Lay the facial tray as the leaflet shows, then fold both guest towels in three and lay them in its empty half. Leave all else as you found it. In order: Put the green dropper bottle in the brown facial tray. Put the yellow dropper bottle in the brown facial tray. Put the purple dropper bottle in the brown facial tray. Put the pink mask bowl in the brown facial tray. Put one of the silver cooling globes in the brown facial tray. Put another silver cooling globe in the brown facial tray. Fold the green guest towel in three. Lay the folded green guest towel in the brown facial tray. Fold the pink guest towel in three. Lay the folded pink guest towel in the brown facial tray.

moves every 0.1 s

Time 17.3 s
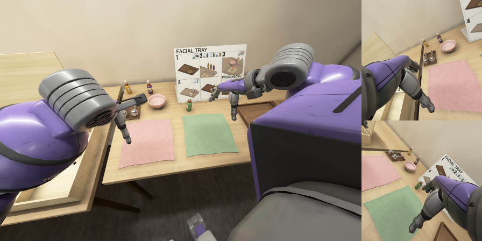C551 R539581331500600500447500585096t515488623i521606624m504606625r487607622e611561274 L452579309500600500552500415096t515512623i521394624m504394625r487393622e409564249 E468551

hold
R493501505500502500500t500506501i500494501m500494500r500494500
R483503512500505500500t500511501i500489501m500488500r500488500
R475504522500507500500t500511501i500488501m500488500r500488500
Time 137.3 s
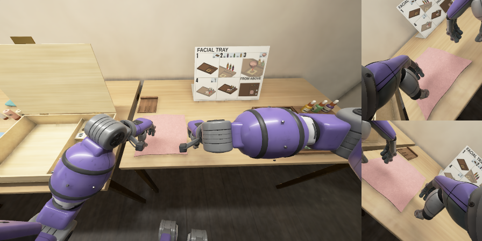C551 R513610313501600500481500598038t515520624i521574625m504573625r487574622e595552282 L466611316500600500469500405038t515480624i521427625m504426625r488426622e420600244 E503551

B487512534
B491509524
B495505514
hold
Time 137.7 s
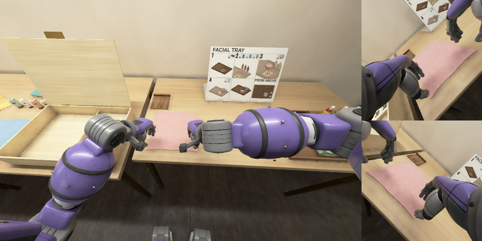C551 R513610313501600500481500598038t515520624i521574625m504573625r487574622e593552283 L466611316500600500469500405038t515480624i521427625m504426625r488426622e419600242 E503551

hold
hold
hold
hold
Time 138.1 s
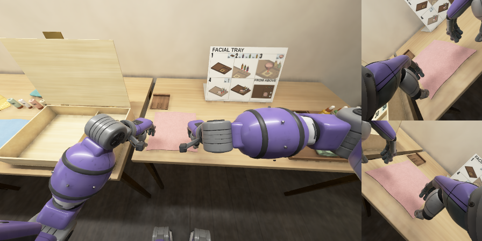C551 R512610313501600500481500598038t515520624i521574625m504573625r487574622e592552283 L466611316500600500469500405038t515480624i521427625m504426625r488426622e419600242 E503551

R500506500 L501506499
R501513500 L503513499
R501516500 L503516499500499500500
R501514499 L502514499
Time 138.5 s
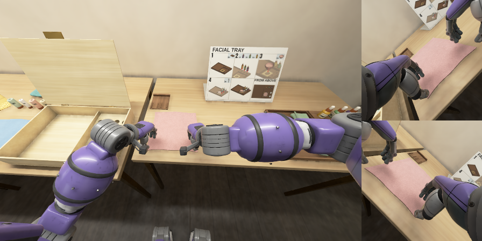C551 R513616313501600500481500598038t515520624i521574625m504573625r487574622e592555282 L467616316500600500470500405038t515480624i521427625m504426625r488426622e419600239 E503551

R500507499 L501508499
R500502500
hold
R500500500500499500500
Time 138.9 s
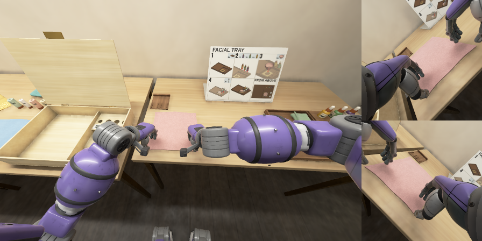C551 R513617313501600500481500598038t515520624i521574625m504573625r487574622e592556281 L467617316500600500470500405038t515480624i521427625m504426625r488426622e419600238 E503551

hold
hold
R502512501 L502511501499499500500
R503524503500499501500 L504521502
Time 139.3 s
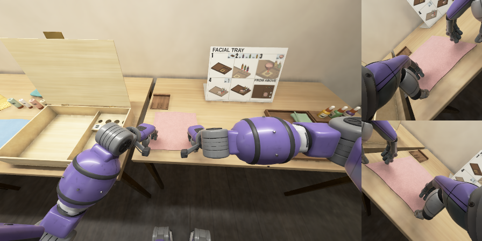C551 R513620313501600500480501598038t515520624i521573625m504573625r487574622e592557281 L467621316500600499471499404038t515480624i521427625m504426625r488426622e420601237 E503551

R502526502e499509496 L503524501500499500500
R501521502t500503500i500498500m500497500r500497500 L501521501t500498500i500501500m500503500r500503500
R500511504t500505500i500496500m500495500r500495500 L500512503t500496500i500504500m500505500r500506500
R500504506t500507500i500493500m500493500r500493500 L500504506t500493500i500506500m500507500r500508500
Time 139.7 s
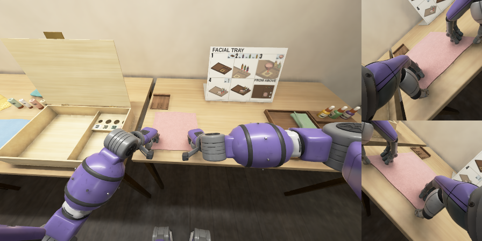C551 R513627315500600500479500598031t515524624i521570625m504569625r487571622e592560280 L468627317500600500471500404032t515477624i521430625m504430625r488430622e421602235 E503551

R501503507t500511500i500490500m500490500r500489500 L500503508t500490501i500510501m500511501r500511500
R502503507t500508500m500493501r500492500 L500503508t500490501i500510501m500510501r500506500
R502503505t500506498i500498499m500499500r500495500 L499503505t500494500i500503501m500504501r500506500
Rt501512496i500495498m500498499r500495500 Lt500495499i500503500m500502500
